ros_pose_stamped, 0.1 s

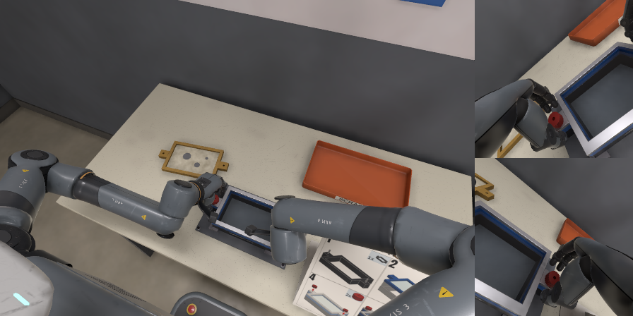R 442 -171 940, 0 0 -100, 100 -5 0, 46, tips 16 15 123, 26 78 124, 6 78 125, -13 41 67. L 445 62 939, 0 0 -100, -100 7 0, 46, tips 16 -15 123, 26 -78 124, 6 -78 125, -13 -40 67. Base. Camera 156 -164 1699, 50 24 -83, 39 -92 -3
right_pose: {position: {x: 0.4418, y: -0.1712, z: 0.9403}, orientation: {x: 0.726, y: 0.688, z: -0.001, w: 0.000}}
right_gripper: {position: 0.0464}
right_thumb: {thumb_x: 0.0164, thumb_y: 0.0151, thumb_z: 0.1234}
right_index: {index_x: 0.0264, index_y: 0.0780, index_z: 0.1244}
right_middle: {middle_x: 0.0056, middle_y: 0.0780, middle_z: 0.1246}
right_ring: {ring_x: -0.0131, ring_y: 0.0406, ring_z: 0.0667}
left_pose: {position: {x: 0.4448, y: 0.0620, z: 0.9392}, orientation: {x: 0.684, y: -0.730, z: -0.001, w: 0.001}}
left_gripper: {position: 0.0463}
left_thumb: {thumb_x: 0.0165, thumb_y: -0.0152, thumb_z: 0.1233}
left_index: {index_x: 0.0264, index_y: -0.0779, index_z: 0.1245}
left_middle: {middle_x: 0.0056, middle_y: -0.0781, middle_z: 0.1248}
left_ring: {ring_x: -0.0131, ring_y: -0.0401, ring_z: 0.0669}
base: {forward: 0.0000, left: 0.0000, turn_left: 0.000}

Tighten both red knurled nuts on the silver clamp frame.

right_pose: {position: {x: 0.4419, y: -0.1719, z: 0.9404}, orientation: {x: 0.728, y: 0.686, z: -0.001, w: 0.000}}
right_gripper: {position: 0.0370}
right_thumb: {thumb_x: 0.0164, thumb_y: 0.0221, thumb_z: 0.1234}
right_index: {index_x: 0.0259, index_y: 0.0720, index_z: 0.1244}
right_middle: {middle_x: 0.0056, middle_y: 0.0710, middle_z: 0.1246}
right_ring: {ring_x: -0.0132, ring_y: 0.0406, ring_z: 0.0668}
left_pose: {position: {x: 0.4450, y: 0.0616, z: 0.9395}, orientation: {x: 0.682, y: -0.732, z: -0.001, w: 0.000}}
left_gripper: {position: 0.0369}
left_thumb: {thumb_x: 0.0165, thumb_y: -0.0222, thumb_z: 0.1233}
left_index: {index_x: 0.0259, index_y: -0.0720, index_z: 0.1245}
left_middle: {middle_x: 0.0056, middle_y: -0.0711, middle_z: 0.1248}
left_ring: {ring_x: -0.0131, ring_y: -0.0401, ring_z: 0.0670}
